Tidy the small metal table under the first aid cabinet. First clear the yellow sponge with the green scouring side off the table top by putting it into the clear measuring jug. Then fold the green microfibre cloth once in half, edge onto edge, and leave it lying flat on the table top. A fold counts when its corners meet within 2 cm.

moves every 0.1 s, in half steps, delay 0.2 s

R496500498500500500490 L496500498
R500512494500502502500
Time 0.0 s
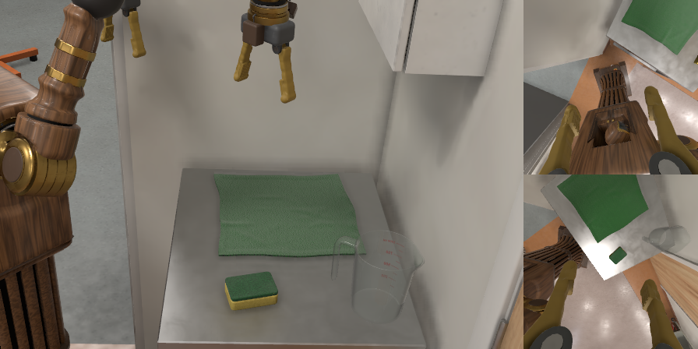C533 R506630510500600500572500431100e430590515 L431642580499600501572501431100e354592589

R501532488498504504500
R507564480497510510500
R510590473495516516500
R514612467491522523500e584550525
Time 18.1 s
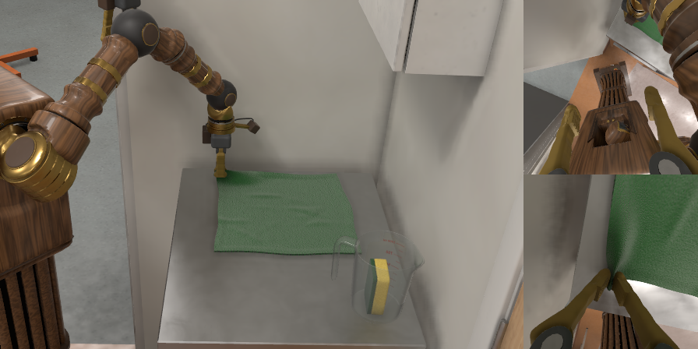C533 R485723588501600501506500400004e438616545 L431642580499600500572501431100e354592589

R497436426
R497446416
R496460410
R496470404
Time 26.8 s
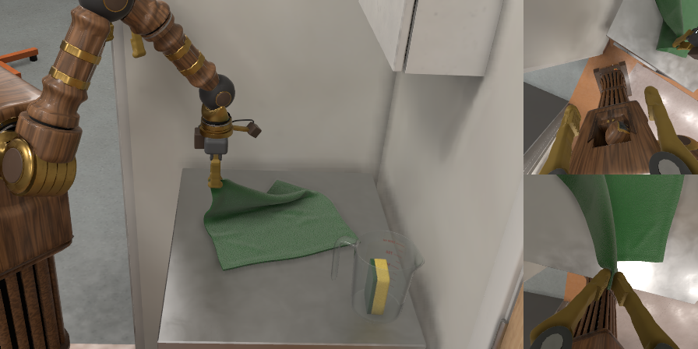C533 R484702541500600500506500400004e434591513 L431642580499600500572501431100e354592589

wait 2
R497496478500498500500
R497494456500496500500
R498498438500492500500
R501504430500490500500
R507516429500488500500
R512528435500486500500
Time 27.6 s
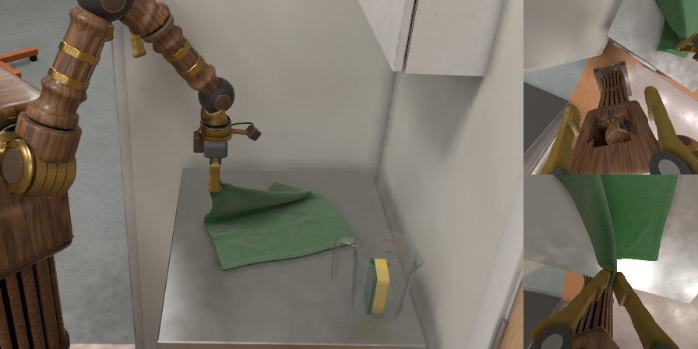C533 R484702532499600501510501401004e435590507 L431641580500600500572501431100e354592589

R514540441498486500500
R517548447498486498500
R515554453498486498500
R513558459500486498500
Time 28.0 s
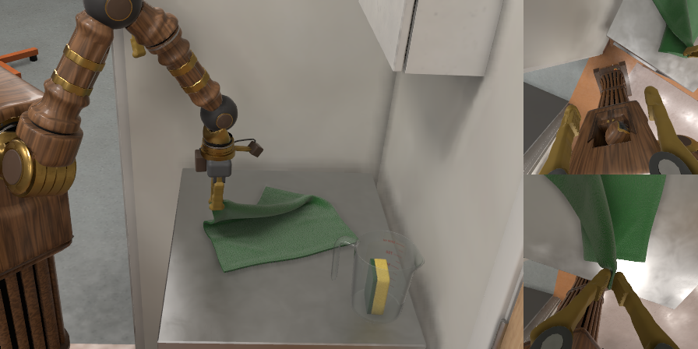C533 R486707523499600500518501402004e442592501 L431642580500600500572501431100e354592589

R512562465500486498500
R510564469500488498500
R506558476500490500500
R505546480500492500500
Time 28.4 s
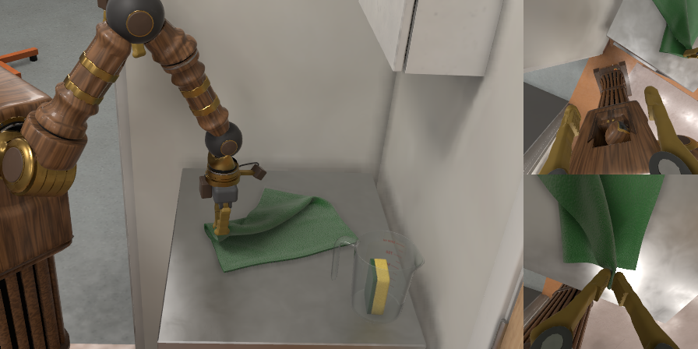C533 R489718516500600500526500403004e452598500 L431642580500600500572501431100e354592589

R501526486
R499510492
hold
hold
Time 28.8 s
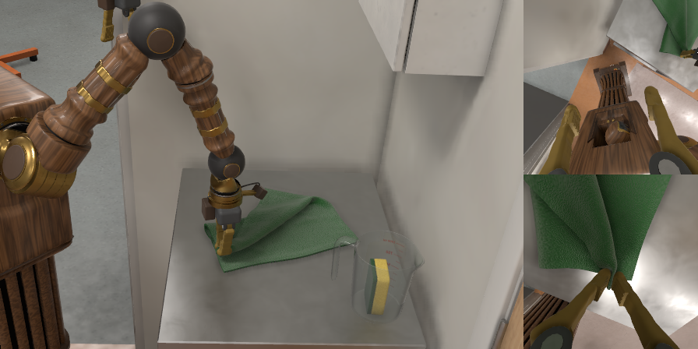C533 R490726513499600500530500405004e457602499 L431642580500600500572501431100e354592589

hold
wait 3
R498498496500500500528
hold
hold
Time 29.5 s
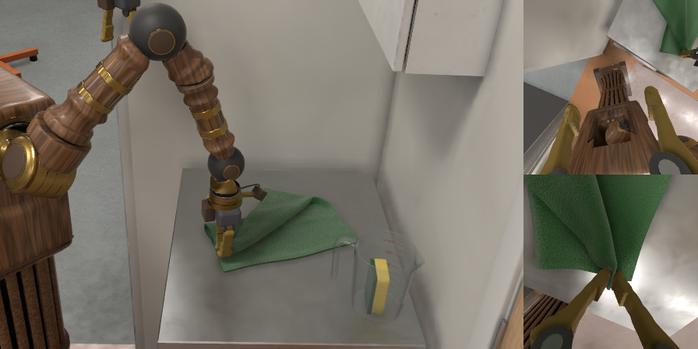C533 R490726513500600500530500405005e457602499 L431642580499600500572501431100e354592589

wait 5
R500500496
hold
hold
hold
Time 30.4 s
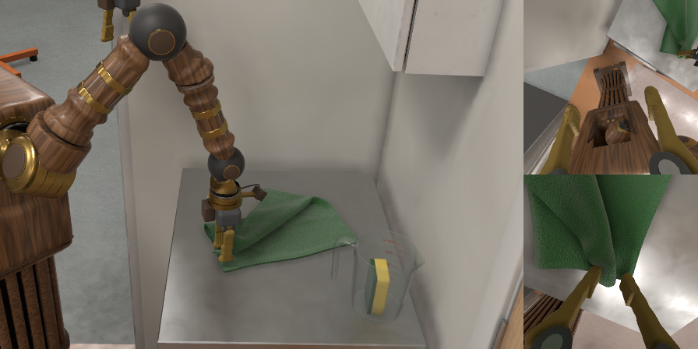C533 R490726513499600500530500405032e457602499 L431642580500600500572501431100e354592589

R498474500
R496448504
R499414516
R504400532500498498500
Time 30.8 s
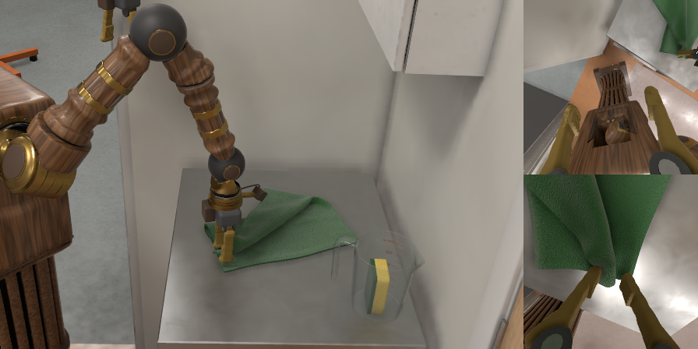C533 R490724513499600500530500405032e455600498 L431642580499600500572501431100e354592589

R524412567500490498500
R540440598500480500500
R552474621500464502500
R557496629500450500500
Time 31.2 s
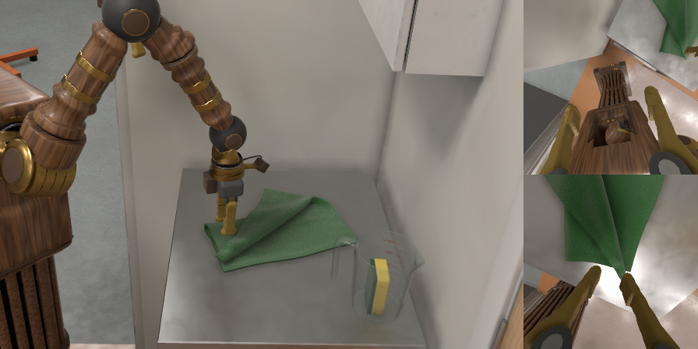C533 R493708521501600500533500406032e446594501 L431641580500600501572501431100e354592589

R557506629502442500500
R556508627502438500500
R558510626502436500500
R558512626502438498500
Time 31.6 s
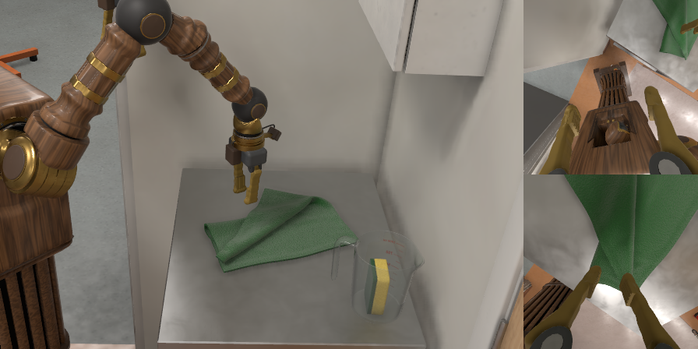C533 R503707544500600499560500420032e454602511 L431642580500600501572501431100e354592589

R554512621502446498500
R549510611502458498500
R538508588502474500500
R526506562
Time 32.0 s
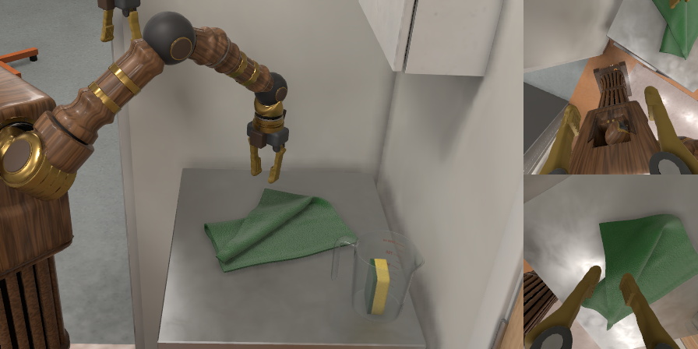C533 R515709570500600499586499449032e462617523 L431642580500600501572501431100e354592589

R512504533
R503502514502498498500
hold
hold
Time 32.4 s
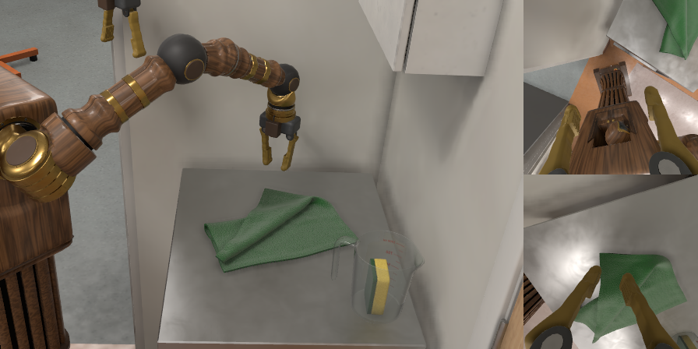C533 R519710578499600499588500453032e464626528 L431642580500600500572501431100e354592589

hold
R493516492502492500500
R491534493502480500500
R491556491502468500500
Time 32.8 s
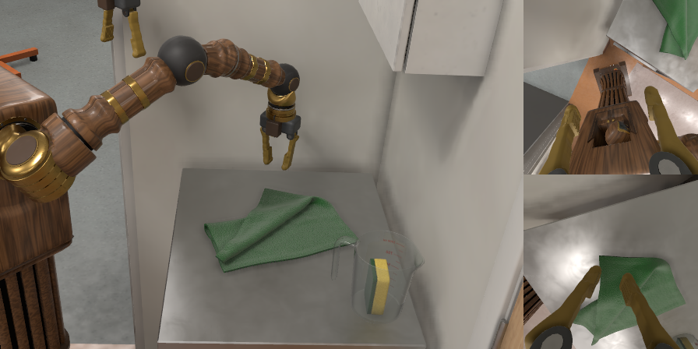C533 R519711579500600500589500455032e464626528 L431642580500600500572501431100e354592589

R491566491502462498500
R489570491500470498500
R489566491
R494552494500494500500
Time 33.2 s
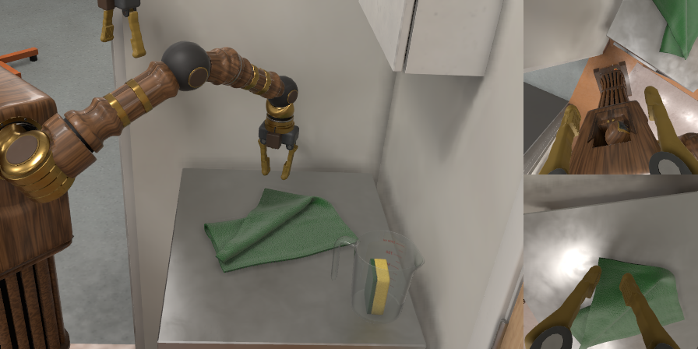C533 R518721578500600501596500472032e467630528 L431642580499600500572501431100e354592589

R494538494
R496520496
hold
hold
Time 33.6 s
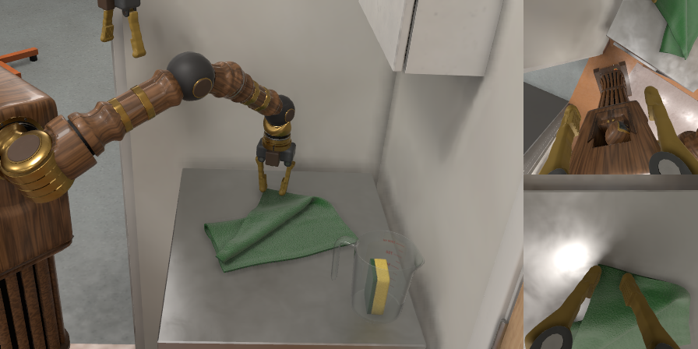C533 R518730578500600500597500477032e468634529 L431641580500600500572501431100e354592589

hold
R496502494500500500490
R496504494500500500490
R496502494500500500490
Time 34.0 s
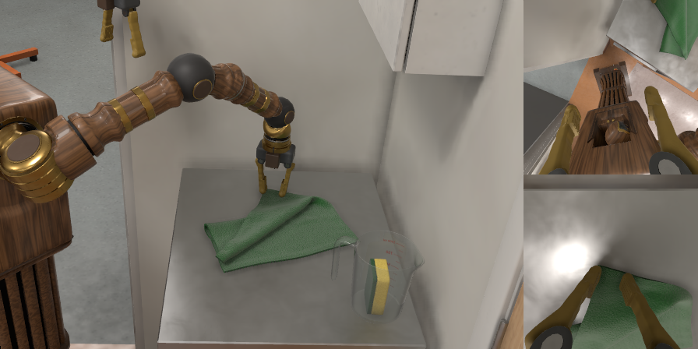C533 R518730578500600500597500477031e468635529 L431641580500600500572501431100e354592589

R494502494500500500490
R494502496500500500491
R496500496500500500494
R496500496500500500495
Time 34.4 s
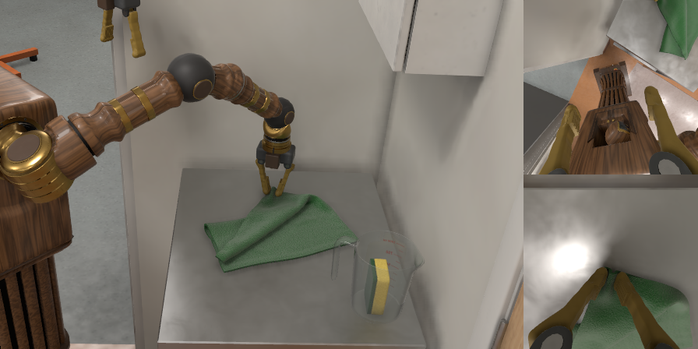C533 R518730577500600501597500477011e468634529 L431642580500600500572501431100e354592589

hold
hold
hold
hold
hold
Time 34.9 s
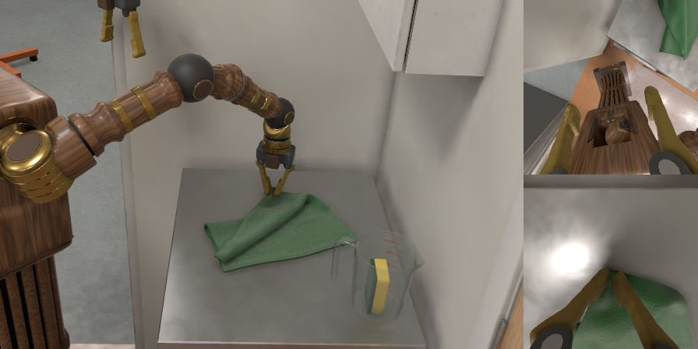C533 R518731578500600501597500477006e468635529 L431642580500600500572501431100e354592589

hold
hold
hold
hold
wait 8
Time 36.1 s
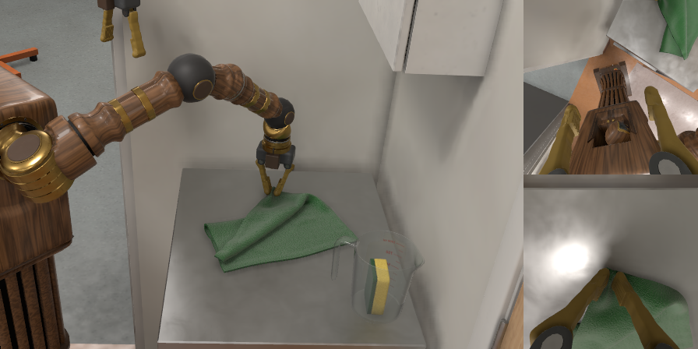C533 R518731578500600501597500477006e468635529 L431642580500600500572501431100e354592589

hold
hold
hold
hold
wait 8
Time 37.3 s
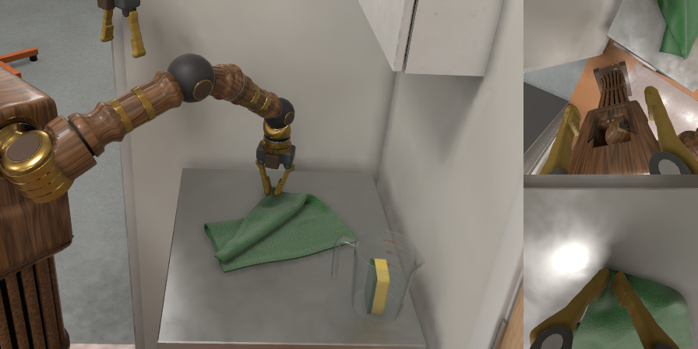C533 R518731578500600501597500477006e468635529 L431641580500600500572501431100e354592589

hold
hold
hold
hold
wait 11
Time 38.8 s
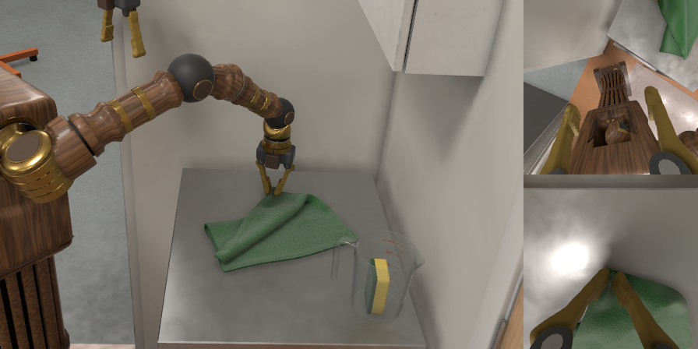C533 R518731578500600501597500477006e468635529 L431641580500600500572501431100e354592589

hold
R499482486502506498500
R504464476504514494500
R514446467507524491500
R517440461509530489500
R523442458511534489500
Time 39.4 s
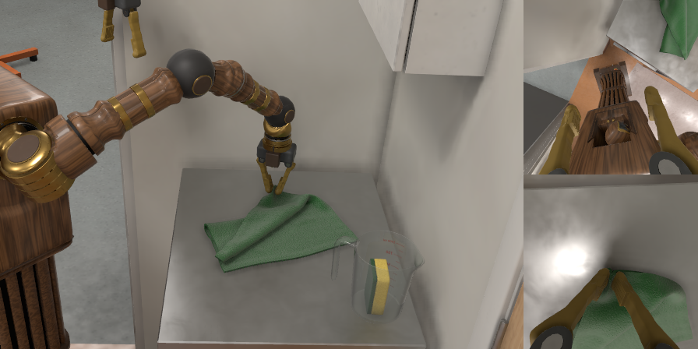C533 R519726575503600503595498470006e467629527 L431642580499600500572501431100e354592589

R527446458513534489490
R533454460513536489500
R535458460513536489500
R539466457515536491500
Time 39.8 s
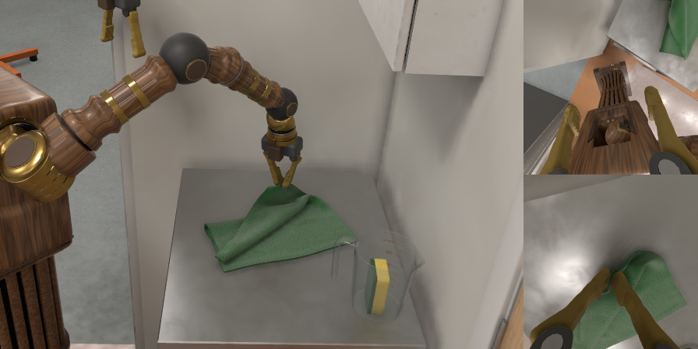C533 R526715567512599510585495447004e466620519 L431642580499600500572501431100e354592589

R543468455515534491500
R549472453515534491500
R553476450516532493500
R549478455514526493500
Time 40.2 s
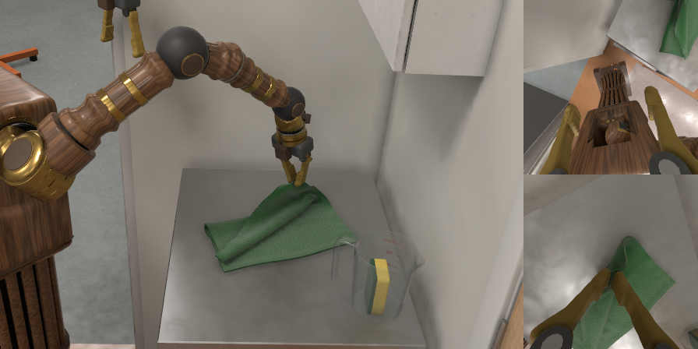C533 R534710560520597516571497430004e466616513 L431642580499600500572501431100e354592589

R540482463510520495500
R523488476506512496500
hold
hold
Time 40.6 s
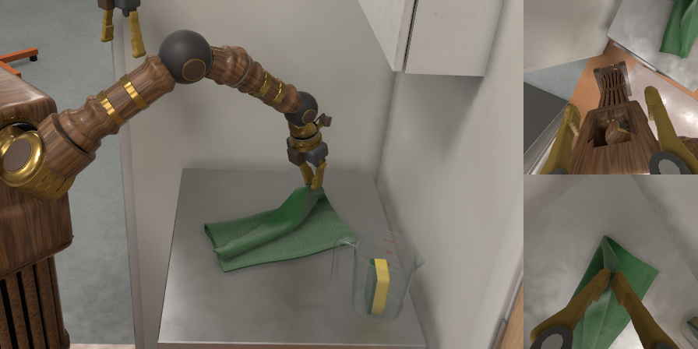C533 R541708554524595519563500423004e468616508 L431642580499600500572501431100e354592589

hold
hold
hold
hold
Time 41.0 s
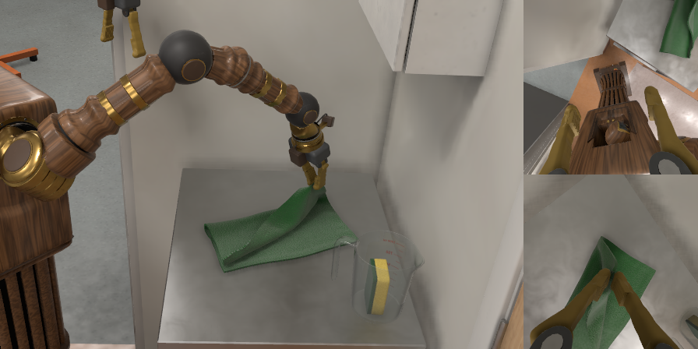C533 R541708554525595520563500422004e468615508 L431642580500600500572501431100e354592589

hold
hold
hold
hold
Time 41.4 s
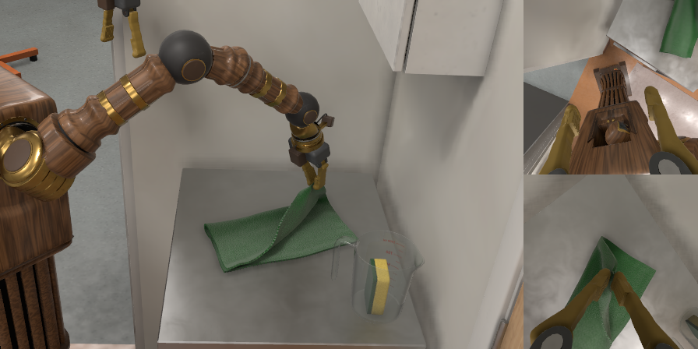C533 R541708554525595520563500422004e468615508 L431642580499600500572501431100e354592589

hold
hold
hold
hold
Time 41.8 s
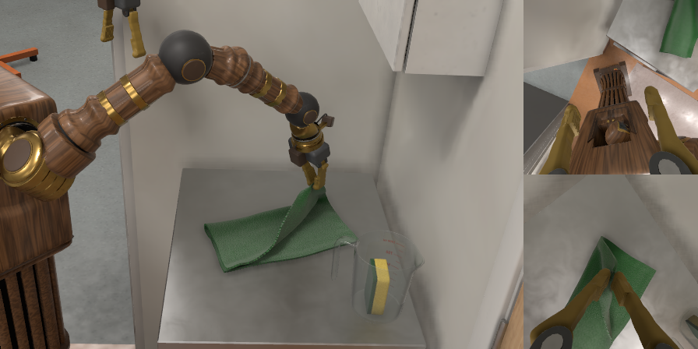C533 R541708554525595520563500422004e468615508 L431642580499600500572501431100e354592589

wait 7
R498496494
R503488484500504502500
R512482469498508504500
R525492458498512506500
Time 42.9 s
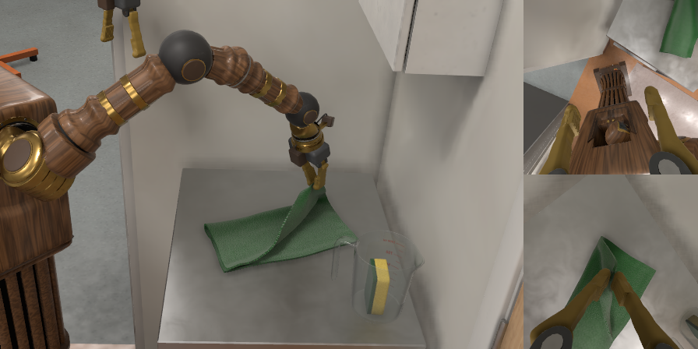C533 R541707553524595519563500422004e468615507 L431642580500600500572501431100e354592589

R537508453496516506500
R541528455496520506500
R540538461496522506500
R534546466494524506500
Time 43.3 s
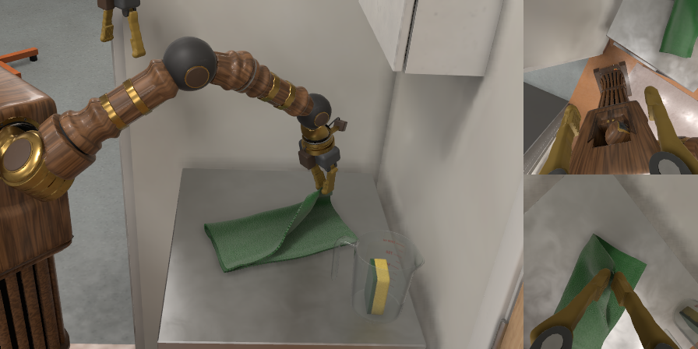C533 R548708546522596516555501417004e471620506 L431642580500600500572501431100e354592589

R528550468494524506500
R524556472494522506500
R520558475496520506500
R515552479498514504500
